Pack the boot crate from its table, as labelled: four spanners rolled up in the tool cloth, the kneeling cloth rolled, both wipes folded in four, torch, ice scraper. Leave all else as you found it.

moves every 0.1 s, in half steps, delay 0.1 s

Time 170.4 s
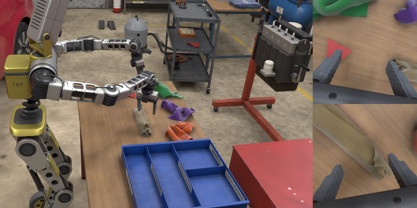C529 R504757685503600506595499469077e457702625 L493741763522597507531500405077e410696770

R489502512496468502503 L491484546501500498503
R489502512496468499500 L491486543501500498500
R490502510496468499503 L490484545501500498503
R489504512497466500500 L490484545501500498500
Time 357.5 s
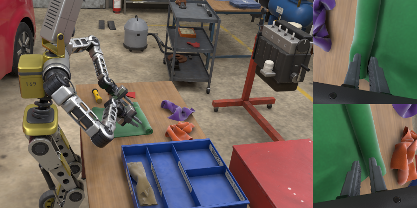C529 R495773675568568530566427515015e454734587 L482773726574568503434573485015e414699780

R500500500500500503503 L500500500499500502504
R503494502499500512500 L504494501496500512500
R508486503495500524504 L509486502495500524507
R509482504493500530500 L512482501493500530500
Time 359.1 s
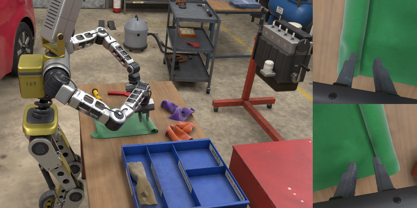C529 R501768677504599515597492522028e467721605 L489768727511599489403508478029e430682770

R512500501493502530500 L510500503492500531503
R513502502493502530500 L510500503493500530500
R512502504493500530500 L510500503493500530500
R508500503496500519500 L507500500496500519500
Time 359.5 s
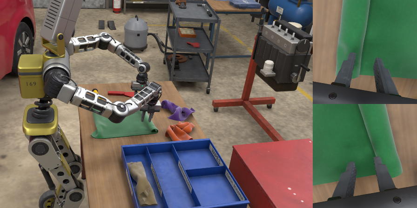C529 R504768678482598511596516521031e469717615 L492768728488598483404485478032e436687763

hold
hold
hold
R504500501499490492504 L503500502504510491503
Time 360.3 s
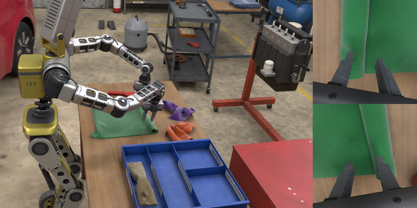C529 R506767679483598505593514533038e470715620 L494768728487598488402486489038e439687759

R509498504499476477503 L510498500513524479503
R509498504498476476500e503494485 L509498502513524479500
R511498505498474476503 L510496500511524481503
R510496507499474477500 L510496500511524481500
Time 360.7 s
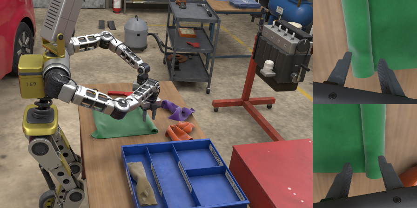C529 R508767679500600502587499549045e470714617 L496767728501600498400501506045e437683761

R508498506499476477503 L511496498510524480503
R508496506499476477500 L510496500510522480500
R510496507498476479504 L507496500511522481503
R511496505499476477500 L510494500511524481500
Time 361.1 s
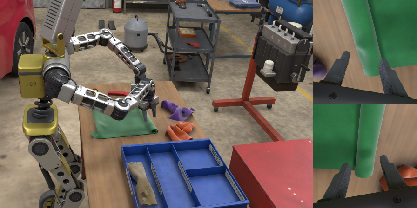C529 R510766681516599503575486564051e470714614 L498767728515599504404514524051e436681762

R510496507498474476503 L511494498511524481504e496482502
R507496508498474476500 L510496497511524481500e495486504
R508494506499476477503 L511494495511524481503e495500506
R511496505497476478500 L511496498513524482500
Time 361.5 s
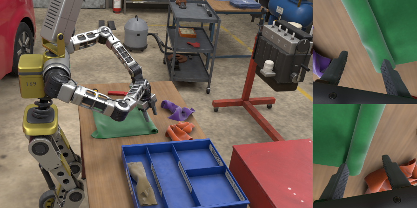C529 R512765682532594506558475577058e471714611 L500765727531595508413524542058e435678763

R511500508494476478504 L511498498514522481504e495508506
R511504508491478478500 L512502501517520483500e498508503
R512506507489478477504 L514504501521520485504e508512493
R514506508488478476500 L514506501522520487500e508516493
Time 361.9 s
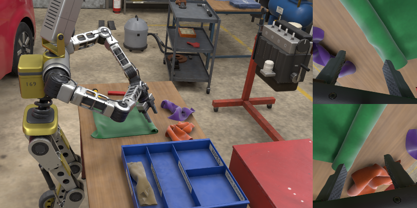C529 R514765684546588508540471587065e471714609 L502765727545589512425530559065e434679765

R514508505488478476504 L513508502522520487504e505524496
R514506508488478479500 L514508501522518487500e509524492
R515504506488478479504 L516506499523518485504e511518488
R514506508488478476500 L514508498525520486500e508522493
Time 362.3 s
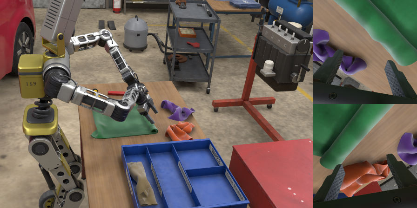C529 R517767685559580509520475595073e471713610 L506766727555581519437526573073e436683763

R512506507488478476503e500502500 L513508499524520488504e502528497
R511506508487478478500e502502501 L514506498522518487500e504526495
R512504507488478479504e502498501 L515504496523518485504
R511506508489478477500 L514506498523520485500e502526494
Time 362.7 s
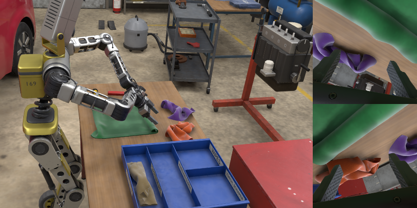C529 R520768687570571512500482598080e471713610 L509768727566571523451518585081e437688762

R511504508489478477504 L513508499522520487503e497532500
R508506509487478478500 L512510501522518487500e498530499
R508508509487480478500 L512510497522518487500e500528497
R511510508493484480500 L512510497517514487500e497532498
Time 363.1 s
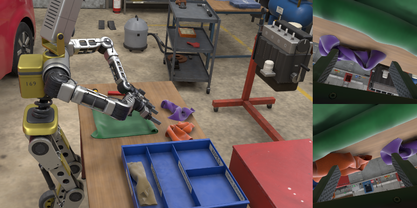C529 R522769688578560518482493598088e471713610 L511770726576560524465507593088e437694761

R508518506495488484500 L508520499513510489500e494538498
R505526504498494489500 L504526501508504489500e492544497
R504532501503498490505 L503530500504502491505e496540492
R504536501503500490500 L503532500502500491500e498536489
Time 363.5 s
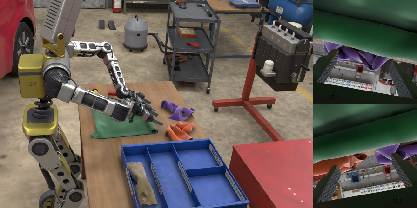C529 R524772690583551523473500596088e470715611 L513773726583550524473500596088e436701760

R502534501502500491497 L504530498502500491500
R500522503 L501520498502500494497
R500508500501500498500
hold
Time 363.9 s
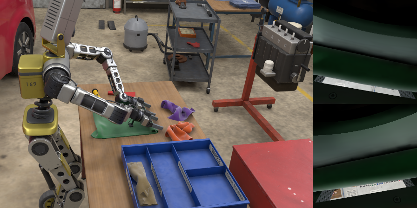C529 R524779690586546524473501596090e468720614 L514779726586545524473500596090e436708758

hold
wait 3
R492498497 L491498498
R483496493 L482496497
R479496492 L479496495
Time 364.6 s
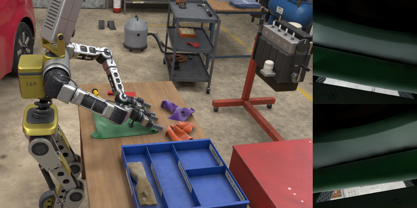C529 R524779690586546524473500596090e468721613 L513779726586545524473500596090e436708758

R479496495 L482494494
R478496496 L480496493
R478494493 L479496495500502500500
R478496493 L479496495
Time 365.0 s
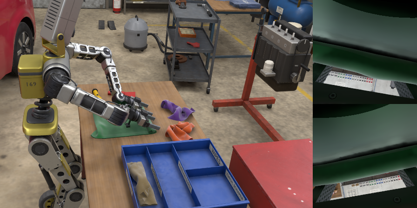C529 R519778688586546524473500596090e468721611 L509778725586545524473500596090e435707760

R479496495 L480494497
R479496495500502500500 L479494495
R479496495 L479496495
R479496495 L479498495
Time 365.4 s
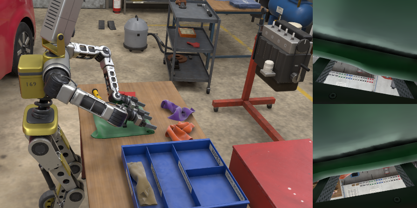C529 R515777687586546524473501596090e468721609 L504777724586545524473500596090e433707762

R479496495 L478498496
R479496495 L479496495
R479496495 L481496496499500502500
R479496495 L481496496
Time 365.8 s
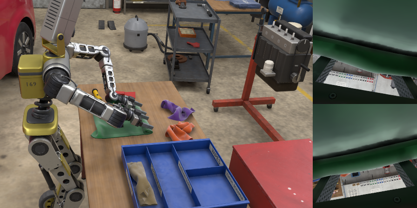C529 R510776686586546523474500596090e467721607 L500776723586545524473500596090e432707763

R478494493 L481496496500502500500
R478496493 L481496496
R479498495 L479496495
R480498493500502500500e501498498 L478496496e499496502
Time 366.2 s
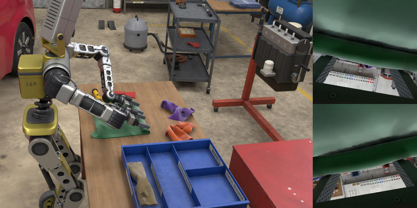C529 R505775685586545523473500596090e467722606 L496775722586545523474500597090e431707764

R480496493 L478496496
R479494495 L479494495
R480494493 L479496495e488508509
R479496495 L481496496e485512511
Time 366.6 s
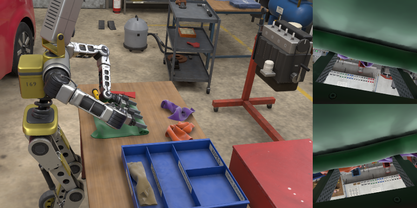C529 R501774684586545523474500597090e467722606 L491774721586545523474500597090e431706765

R481498496 L482496497e485514511
R487500498 L490496497e491508506
Le496504502
hold
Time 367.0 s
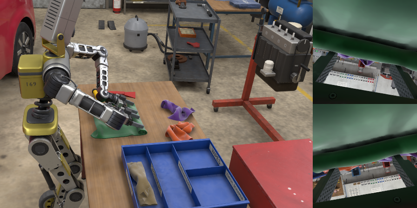C529 R497773683586545523474500597090e467722605 L487773720586546522474500597090e428709767

hold
R493500500500500503500 L494500498499502502500
R487500498500502503500 L488502496
R482502497 L485502494500502503500
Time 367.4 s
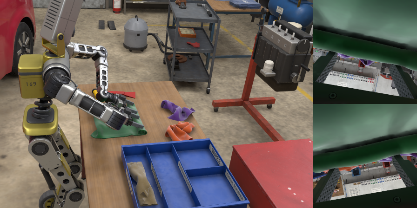C529 R497773683586546523474500597090e467722605 L487773720586546522475501597090e428709767

R482502497500502503500 L485504494
R481502496 L485502494
R482500497 L482502494499500502500
R482500497499500502500 L482502494498502503500
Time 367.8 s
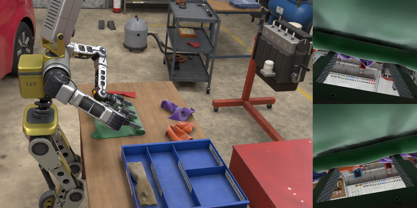C529 R493774682585547521476500597090e466724605 L484774719586547521476500597090e427709767

R484502495499502504500 L485502497
R490502497 L491500496
L497500498502500501500
hold
